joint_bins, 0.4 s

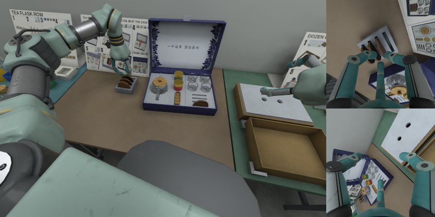R joints 122 56 -110 137 -147 80 61, 514 -209 248, 77 13 -63, -62 -8 -78, 95, tips 0 -56 147, 49 28 147, -48 28 147. L joints 90 55 -86 77 -129 117 -7, 539 420 99, -3 -1 -100, 98 18 -4, 22, tips 0 19 147, 16 -9 147, -16 -9 147. Torso joints 290. Base. Head 22 52. Camera 95 28 518, 56 23 -79, 37 -93 0

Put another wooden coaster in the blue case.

128 128 128 128 128 128 128 172 128 128 128 128 128 128 128 128 128 125 127 128 127 127 124 129 40 128 128 128 128 128 128 128 128 128 128 128 128 128 128 128
